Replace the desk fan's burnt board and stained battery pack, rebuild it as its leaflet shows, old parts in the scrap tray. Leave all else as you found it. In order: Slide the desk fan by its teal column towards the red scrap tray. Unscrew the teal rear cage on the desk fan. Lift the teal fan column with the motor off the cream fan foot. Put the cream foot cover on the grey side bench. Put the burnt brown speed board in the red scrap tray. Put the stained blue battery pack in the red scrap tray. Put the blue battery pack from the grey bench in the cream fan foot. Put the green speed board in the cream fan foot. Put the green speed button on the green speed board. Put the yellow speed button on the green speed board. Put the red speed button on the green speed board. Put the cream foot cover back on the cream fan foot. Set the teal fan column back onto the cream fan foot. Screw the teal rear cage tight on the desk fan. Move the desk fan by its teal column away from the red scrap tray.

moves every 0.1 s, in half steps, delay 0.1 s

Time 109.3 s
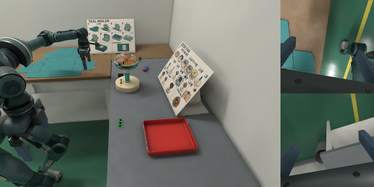C537 R425613335501600500498500600110e373588289 L410646528501600500503500400110e339608547

hold
L507494509
L515484522
L527472538e531520494
L535462551e546514492
L540458558e552506491
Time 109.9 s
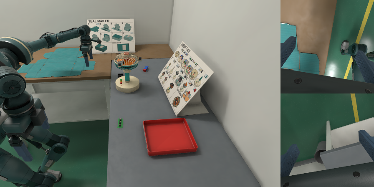C537 R425613335501600500498500600110e373588289 L415641535501600500503500400110e345612546

L540458560e552496491
L540458558e549476493
L539460554e543464494
L533464549e535462495
L523474538502500500500e525470495
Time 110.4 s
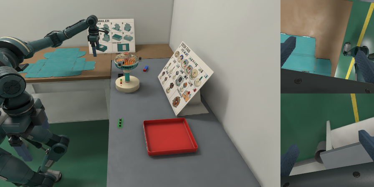C537 R425614335501600500498500600110e373588289 L425630550500600499503499400110e357606544

L515484524e517480496
hold
L502498502
hold
hold
B502500500
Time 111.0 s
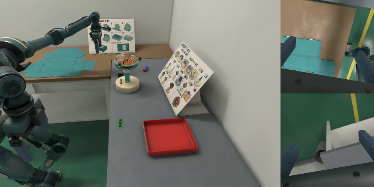C537 R425613335501600500498500600110e373588289 L427628553500600500503500400110e360604543

B508498501
B518496503
B530493504
B541491505
B550489507
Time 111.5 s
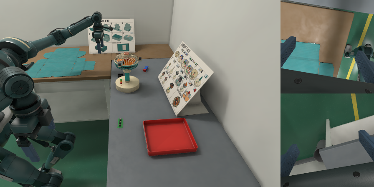C537 R434613334501600500497500600110e386588287 L435628552500600500504500400110e370604542

B556487508
B561486508
B564486509
B567486509
B565486509
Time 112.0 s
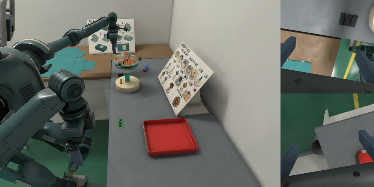C537 R469613331501600500494500600110e423588283 L463628549500600500507500400110e399604537

B562486509
B557487508
B551489507
B543491506
B534492505
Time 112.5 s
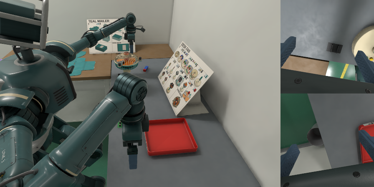C537 R502614330501600500491500600110e456588280 L490628548500600500510500400110e424604533

B523494503
B511497501
hold
hold
hold
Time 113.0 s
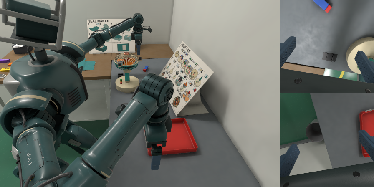C537 R511613329501600500490500600110e463588280 L497628547500600500511500401110e430604533

hold
hold
hold
L510496483500496500460
L521492465500492500460e517494496
L532488444500486500460e521486495
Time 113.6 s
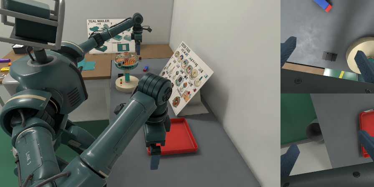C537 R511613329501600500490500600110e463588280 L498627545500600500512500401099e432604532

L538484433500482500460e531482492
L545482424500482500460e540486487
Re500500500 L548482418500480500500e547484482
L548482416500480500500e547482478
L550482416500480500500e552480475
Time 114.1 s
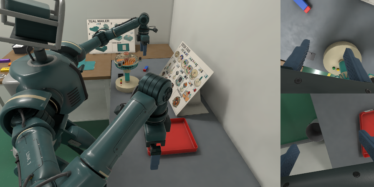C537 R511614329501600500490500600110e463588280 L509623526500600501529501404054e442599528

L550482416500480500500e553480471
L548484418500478500500e547470470
L548482418500478498500e545458468
L548480418498480498500e545450464
L543484425498482500500e540454463
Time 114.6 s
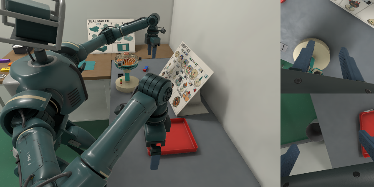C537 R511613329501600500490500600110e463588280 L522618503500600501547501412046e455590519

L537488437500484500500e533458464
L526490455500488500500e522472473
L518492470500492500500
L510496485
hold
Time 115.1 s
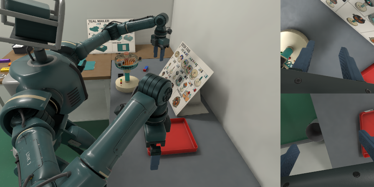C537 R511614329501600500490500600110e463588280 L529615490499600500557501418046e462583512

hold
L500500500
hold
R501502506502500500500
R501508518504498501500
R503516537510496501500
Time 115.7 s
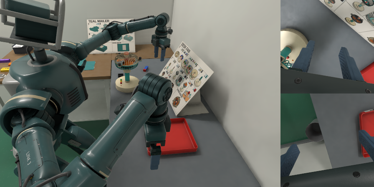C537 R511614330501600501490499600110e463588280 L529615490500600500556500417046e462583512

R504524557516494504500
R501530577521494507500
R498534597527494508500e527506520
R490538614533494511500e529508522
R482540629538496515500e535518527
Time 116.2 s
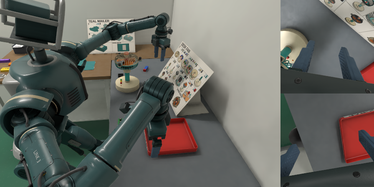C537 R512621350496598519485481597110e470590284 L529615490500600500556501417046e462583512

R472540643543498522500e538522532
R460534652547502527500e539526536
R450526657548506533500e541536540
R441518659551510539500e542544546
R438508657550516545500e536548543
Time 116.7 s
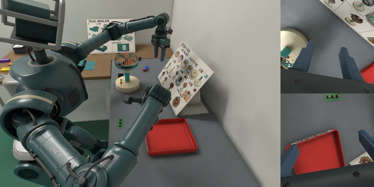C537 R503631389476579556495442581110e481598295 L529615490500600500556500417046e462583512

R439498649547520551500e532550545
R440492641545524557500e531556553
R445486630538528560500e525560552
R453486621534532563500e520564555
R463484608529532565500e515564555
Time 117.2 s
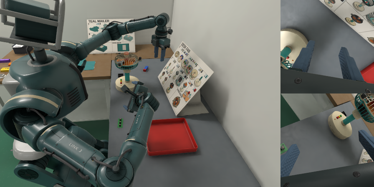C537 R488630427463535586543424549110e489613309 L529615490500600500556501417046e462583512

R473492593521532566500e509564552
R481498580515532565500e503562549
R484506570509532562500 L500500500
R488514559506530557500
R489518549501526553500
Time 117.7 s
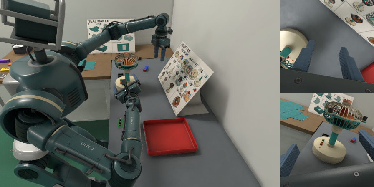C537 R482629450481502598588457518110e490628322 L529615490500600500556500417046e462583512

R490522541498522546500
R489522533496520540500
R490522525497516534500
R491518519496512526500e489528521
R494516513497508518500e492520515
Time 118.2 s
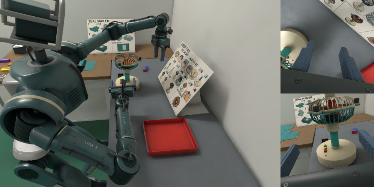C537 R479635460500499600600495500110e488637330 L529615490500600500556500417046e462583512

R497510506499506510500e495510507
R500504502e497504504
Re500500502
hold
hold
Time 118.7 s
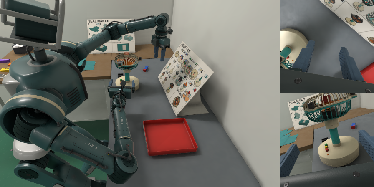C537 R479637460503500600600500497110e487638331 L529615490500600500556500417046e462583512

R499504510500500500460
R499508520500500500460
R500510528500500500460
R501512533500500500460
R500514540500500500467
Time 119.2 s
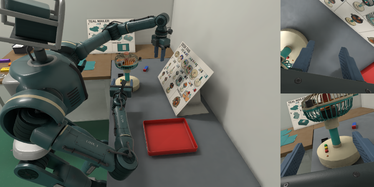C537 R479639466502500600600500498080e487640336 L529615490500600500556501417046e462583512

R500516546
R500518546
R500516542
R501512535
R500510528
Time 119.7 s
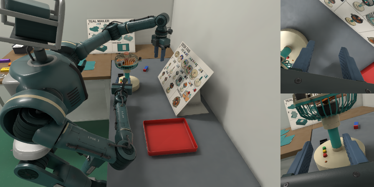C537 R479643477502500600600500498056e485644348 L529615490500600500556501417046e462583512

R501508520
R500506514
hold
hold
hold
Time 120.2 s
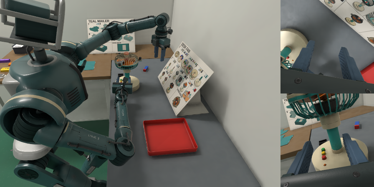C537 R479644480502500600600500498056e484645351 L529615490500600500556500417046e462583512

R507506519500500500488
R513512538
R518516559
R519516569
R513512568
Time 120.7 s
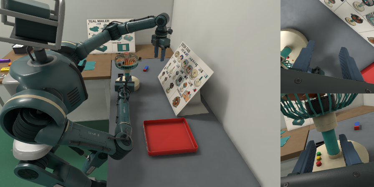C537 R482647492502500600600500498044e481646362 L529615490500600500556501417046e462583512

R506504559
R502502543
R500500530
R500500516
hold
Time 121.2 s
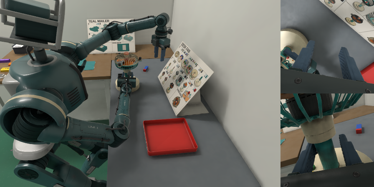C537 R483648502502500600600500498044e477646372 L529615490500600500556501417046e462583512

hold
R502500498500500500460
R502500500500500500460
R502500500500500500460
hold
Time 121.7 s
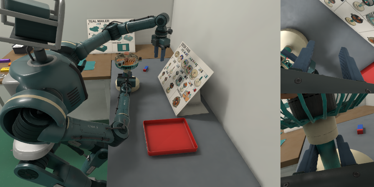C537 R482648502501500600600499499029e477646372 L529615490500600500556500417046e462583512

hold
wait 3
R511488495500504502500
R514474488498508502500
R523470467498518500500
R525474449502526498500e508514455
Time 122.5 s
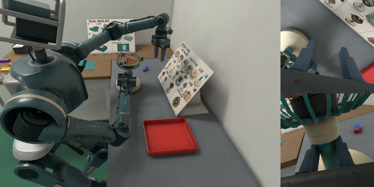C537 R486645499509502600600500491028e481642369 L530616490499600500556500417046e462583512

R533486436504532499500e489542448
R540486433504534499500e483544449
R542484429504538499500
R540486431504538499500
R538488431502538498500
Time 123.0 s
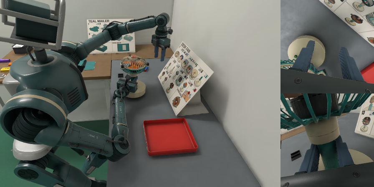C537 R495644481541502591591500459028e478652356 L530615490500600500556500417046e462583512

R540488429502538498500
R539488427504538499500
R539490427504538499500
R500496498500502500500
R499494496
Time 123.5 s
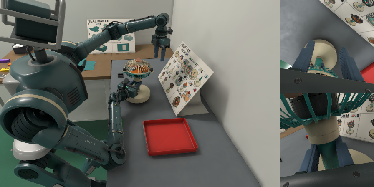C537 R501645471556503583583499444028e475655352 L530616490500600500556500417046e462583512

hold
hold
hold
R500496498500500500500
Re510490499
R498492498502500498500e516484500
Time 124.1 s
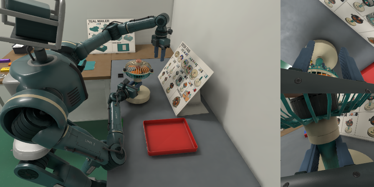C537 R501646471556505582582500443028e476655351 L529616490500600500556500417046e462583512

Re516482500
hold
hold
hold
hold
R498496500
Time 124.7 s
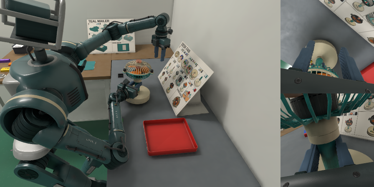C537 R501645471557504582582500443028e478653351 L530615490500600500556500417046e462583512

Re524472501
R498498500500500500500e544446504
Re550432507
R498496500e545430510
R498496500e542426516
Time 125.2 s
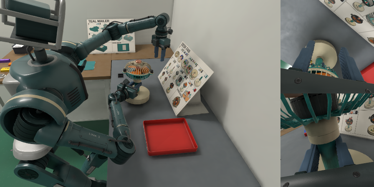C537 R501645471557504582582500443028e487640352 L530615490500600500556500417046e462583512

Re536424519
R500496500e531422523
Re524422528
R500498498498500500500e520418529
R502496498e512430528
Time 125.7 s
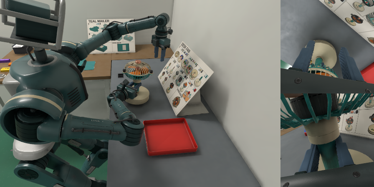C537 R501645471556503583583500444028e494620359 L530616490499600500556501417046e462583512

Re506460515
hold
R502496498500502498500
hold
hold
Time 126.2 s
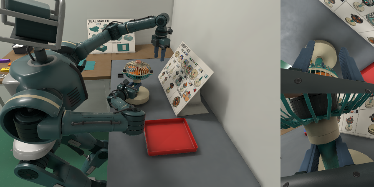C537 R501645471556503583583500444028e495615361 L529616490500600500556500417046e462583512

hold
R508490489503506496500
R514484474505514495500
R522484457505522495500
R528490443505528497500
R534494434502532498500
